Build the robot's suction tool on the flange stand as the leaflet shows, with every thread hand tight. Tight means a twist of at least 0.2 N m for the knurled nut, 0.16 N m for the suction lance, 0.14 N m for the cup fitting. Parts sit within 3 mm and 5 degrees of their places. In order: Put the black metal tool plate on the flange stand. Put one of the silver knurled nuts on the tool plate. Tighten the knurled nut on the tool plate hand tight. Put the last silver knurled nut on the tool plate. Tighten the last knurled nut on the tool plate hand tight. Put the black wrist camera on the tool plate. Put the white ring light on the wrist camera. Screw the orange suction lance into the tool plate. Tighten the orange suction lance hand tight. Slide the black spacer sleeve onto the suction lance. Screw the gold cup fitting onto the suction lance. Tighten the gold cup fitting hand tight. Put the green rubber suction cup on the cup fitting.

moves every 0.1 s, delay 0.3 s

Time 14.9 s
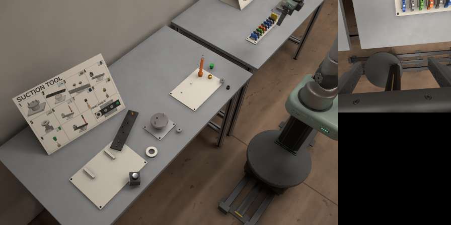C554 R654753582487599508566503575110e679659497

hold
B504500500
B513500500
B526500500
B538501500
B548501500
B556500500
B560500500
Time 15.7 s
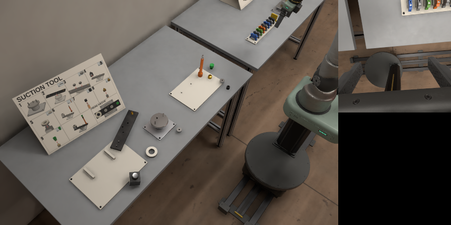C554 R649753577487599508566503575110e676659493

B562501500
B561501500
B558500500
B551500500
B542501500
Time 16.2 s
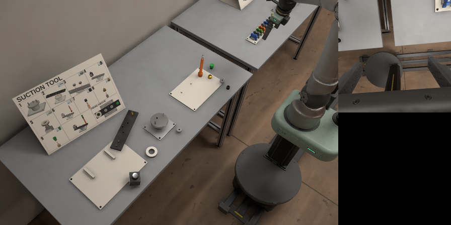C554 R628753552487599508566503575110e656659470

B531501500
B519500500
hold
hold
hold
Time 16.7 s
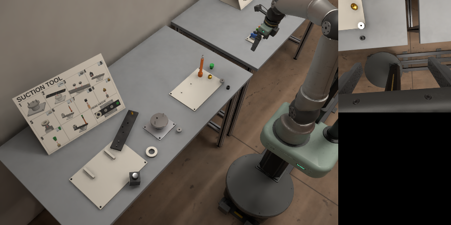C554 R612753534487599508566502575110e639659450

hold
hold
R497500499500499500466
R481503491501494501500
R464505483503488503500
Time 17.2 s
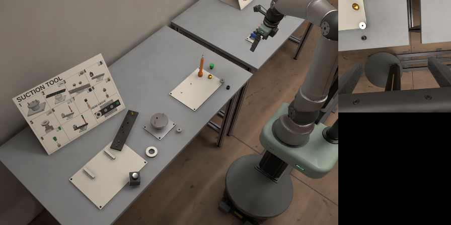C554 R612753534487599508566502575110e638659449

R455506479503484504500
R453506478503483504500
R452507478503483504500
R451507477502483505500
R452507477501484505500
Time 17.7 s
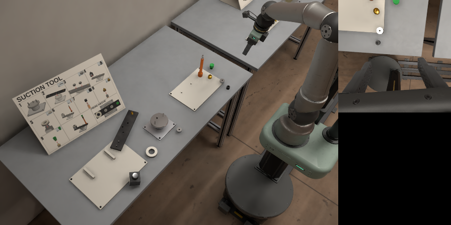C554 R596755527481598508550502587076e637658446

R452506477502484505500
R452506477502483505500
R452507477501483505500
R452507477500483506500
R452506476500484506500e487504516
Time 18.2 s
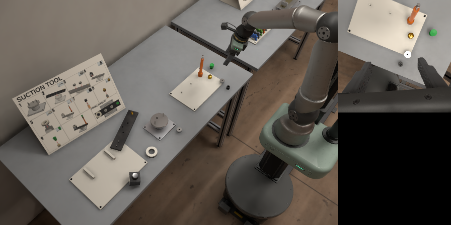C554 R570759514471596505520501598076e633659447

R452506477500484506500e486506518
R453506477500483505500e483507519
R452506476499483505500
R453506476499484506500
R454507476499484506500
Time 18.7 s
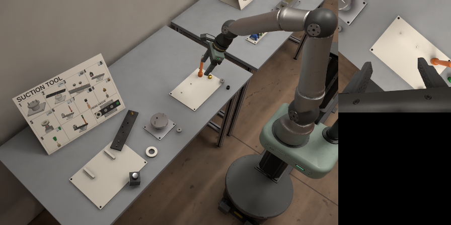C554 R543763502462592495488501599076e626661455

R453507475499483505500
R453507476498483505500e474518524
R454506476498484505500e473520524
R454506476497484505500
R453506475497483505500
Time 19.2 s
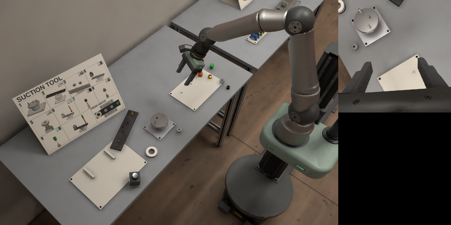C554 R517766488458588480457500590076e613667465

R454508476497483505500
R455509476497484505500
R455512476497484504500
R456513476496483504500e461542512
R457516477496483504500e460548510
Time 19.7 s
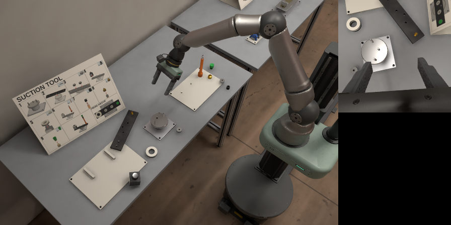C554 R491770475459583462431499572076e596680477

R459519479496484503500
R459522477496484503500
R461524478495484503500
R468521483496487503500
R476516488497490502500
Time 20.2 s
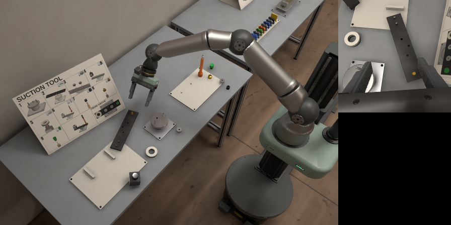C554 R468779462470578445412499547076e574704481

R487508493
R495504497
R499498501500500501500
hold
hold
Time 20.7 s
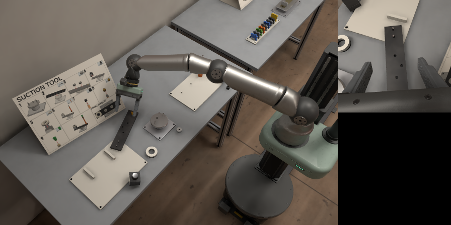C554 R455788455479574436404499530076e555735472

hold
hold
R500500501
hold
hold
hold
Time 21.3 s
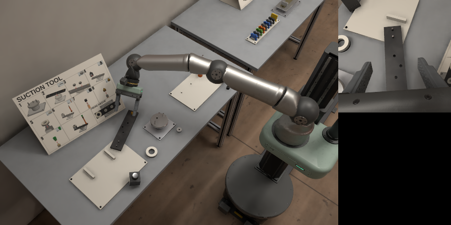C554 R455788455479574436404498529076e555736472

R500513497495500501500
R499526493489500503500
R497535490488499503500
R497536487490499503500
R496534486494500502500
R496527488
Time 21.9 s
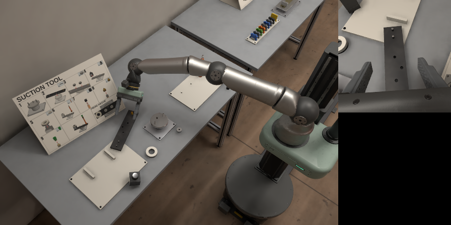C554 R454795454477566429404498529076e555740474

R497517491
R498509496
R499504499
hold
R500500500
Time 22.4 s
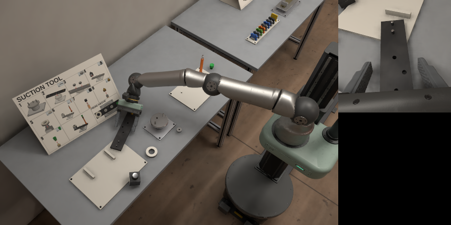C554 R453809448476560424404498529076e553755471

hold
R500500500500500500465
R500500500
hold
hold
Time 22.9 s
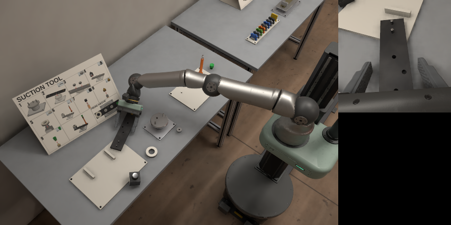C554 R452810447476560424404498529076e553756471

R500498500500500500490
R502489501500501500490
R505479503500502500500
R513477508500505500500
R520482510500507500500
R525483512500508500500e529451533
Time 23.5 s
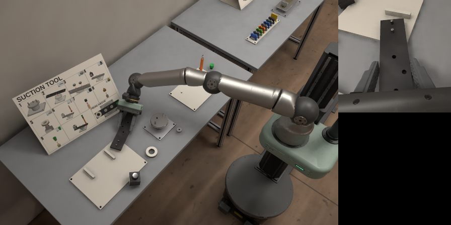C554 R453807447475560424405498530052e553753472

R530482513501510499500e534452532
R537480516501513498500e541449530
R542479519500514499500e545449525
R543480519500513499500e545454519
R538483516500511498500
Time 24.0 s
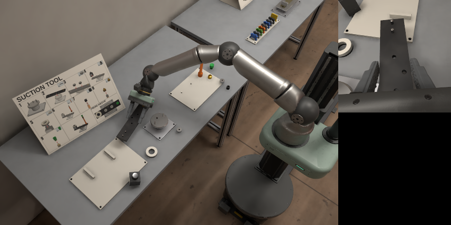C554 R466797453463562430411499545052e567726489

R532486513500510498500
R520491508500506499500
R508496503
hold
hold
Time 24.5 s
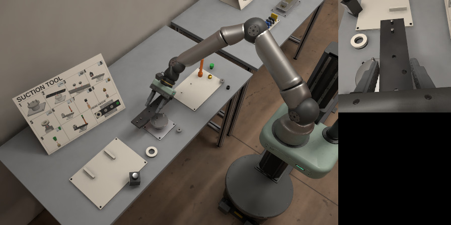C554 R486788462450563441424500565052e590703498

R505499490
R510500479
R511501478
R509501484500500500500
R506502489
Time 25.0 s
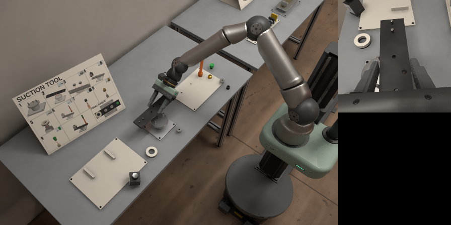C554 R488788459450563441424500565052e592701498

R504503493
R502507497
R500511499
R500512500
R500511500
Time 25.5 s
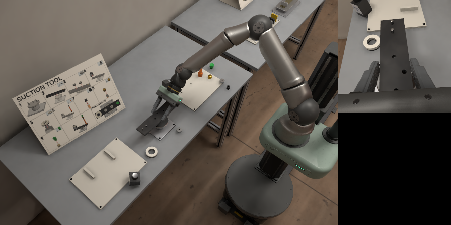C554 R491790452450563441424500565052e593699497

R500512500
R500511500
R500506500
hold
hold
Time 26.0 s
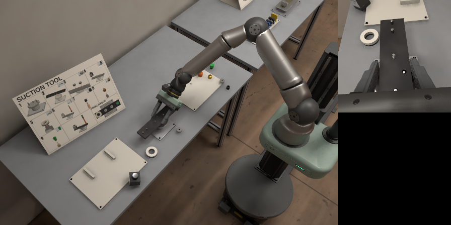C554 R491797452450563441424500565052e591703499

R500502500500500500520
hold
hold
hold
hold
hold
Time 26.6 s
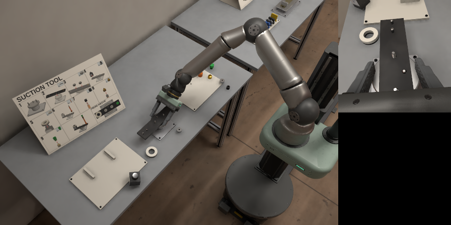C554 R491798452450563441424500565072e591705500

R504489504
R507479507501499499500e512483495
R510481506504495497500
R512488502507490495500
R513493498509487494500
R513497497510487494500
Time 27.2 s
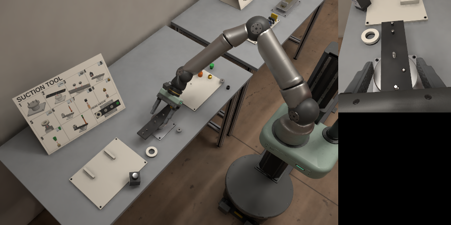C554 R493793454450564441424500565072e593701499

R513500496510487494500
R514501496510486494478
R514502496511486495500
R513502496511486496500
R513503495511486496500
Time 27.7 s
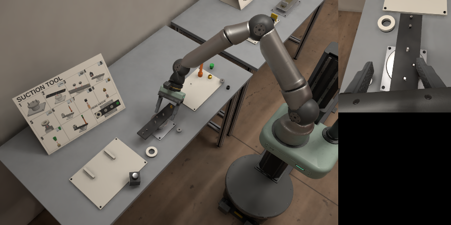C554 R500790453470577444411499546072e590691487

R513504495512486497500
R513504495512486497500
R512504496512487498500
R511506497512487499500
R511506497512486499500
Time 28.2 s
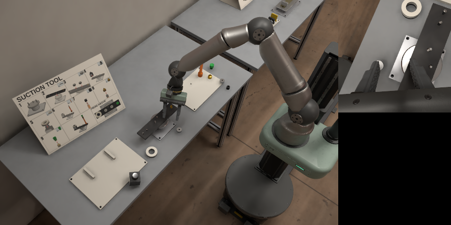C554 R507792451490589456402500521050e587686476

R510508498511486500500e497496487
R508508499511486501500e497496487
R508508499512487501500e497495484
R506509498512487502500
R506511499512486502500
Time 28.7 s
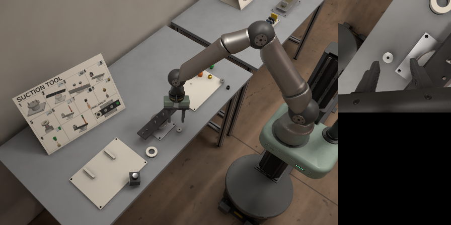C554 R513795449501597476400500495050e585683467

R505510500511487503500
R503506499506492502500
hold
hold
hold
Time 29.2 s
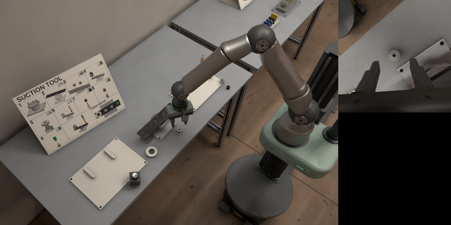C554 R517800448501600498405500470050e583681458

hold
hold
R500514500501500500500
R500526500
R500526500
R500518500
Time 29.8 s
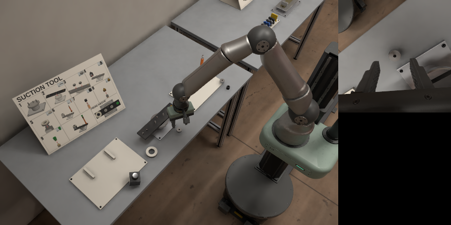C554 R517801448500600500405500467050e583681457

R500512500
R500507500
hold
hold
hold
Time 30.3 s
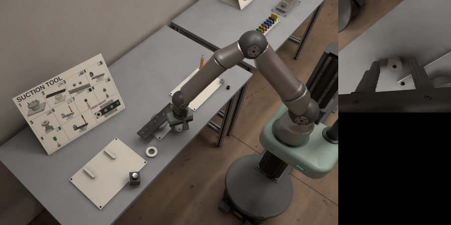C554 R517812448500600500405500467050e577686457

R500500500500501500465
hold
hold
hold
R499494500500499500490
R499482500500498500490e510492504
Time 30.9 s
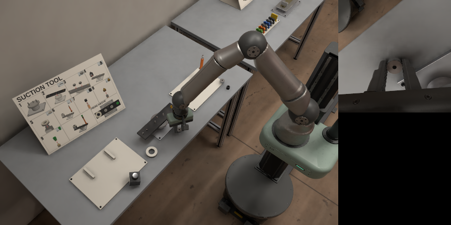C554 R517812448500600500405500468025e577686457

R494469504500495500500
R486460510500491500500
R478458514500488500500
R473461517500486500500
R470474520500485500500
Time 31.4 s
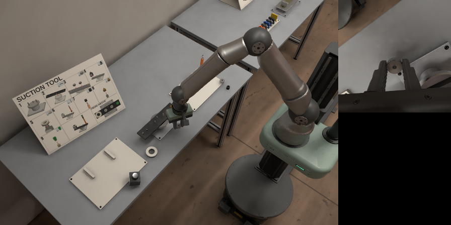C554 R515803450500600500407500463025e580683458

R468493520500484500500e485520517
R475505517500487500500e484521515
R488505508500494500500
R498500501
hold
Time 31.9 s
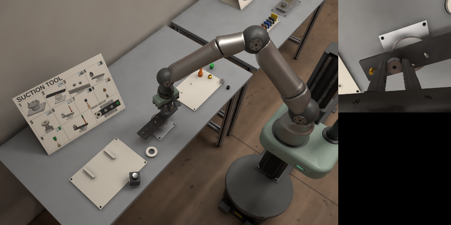C554 R500790459500600500421500439025e580686464

hold
R500503500
R499505500
R499508500
R500508500
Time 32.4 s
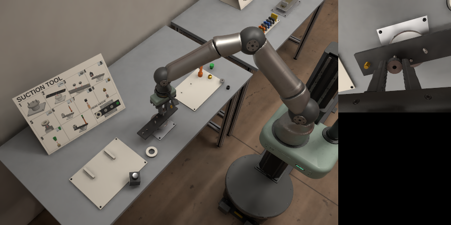C554 R498790461500600500423500437025e578688465

R501509500
R500510500
R500511500
hold
R500501500
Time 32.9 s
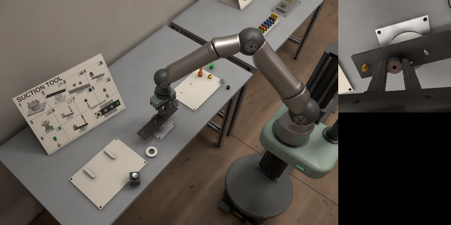C554 R498793461499600500422500437025e577690465

hold
R500500500500503500500
R500500500500523500500
R500501500500544500500
R500501500500553500500e498496486
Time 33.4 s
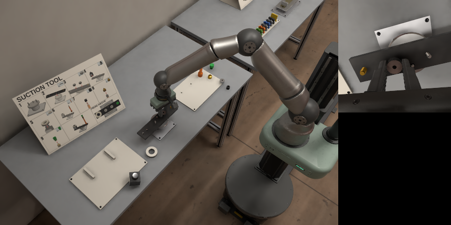C554 R498795460500600500422500437024e576691466

R500500500500554501500
R500500500500554501500
R500500500500555500500
R500500500500555500500e497498484
R500500500501555500500
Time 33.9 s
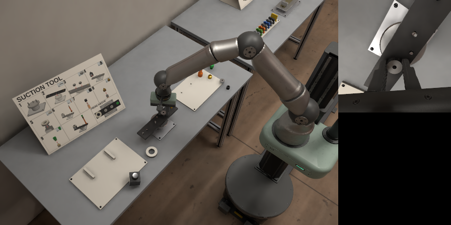C554 R498795461500600500401500517024e575689459

R500500500501555500500
R499500500501551500500e497500486
R499500500500531500500
hold
hold
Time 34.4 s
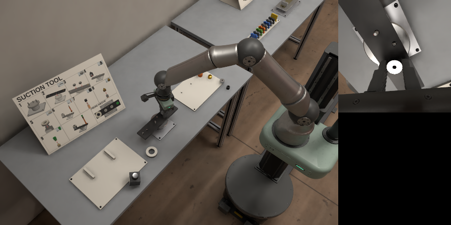C554 R499795460500600500465500594024e573687449

hold
R499500500500477500510
R499500500500454500507
R500501500500445500500
R500501500500444500500e504501519
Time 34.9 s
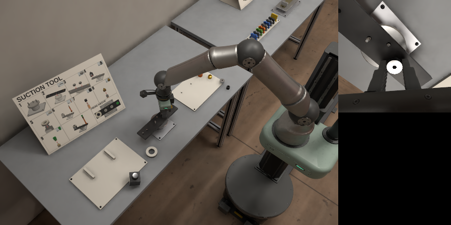C554 R499795460500600500479500598024e573687448

R500500500500444500500
R500500501499445500500
R500500500499446500500
R500500500500446500500e503504519
R501500499500445500500
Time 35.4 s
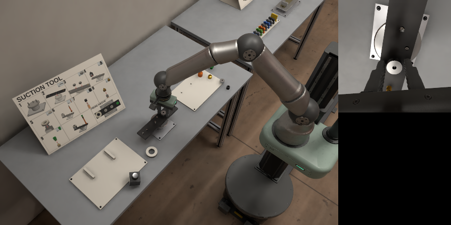C554 R498796460500600500405500531031e574688456

R500500500500445500500
R500500500500446500500e502507518
R500500500500445500500
R500500501500445499500
R500500500500446499500e501509518
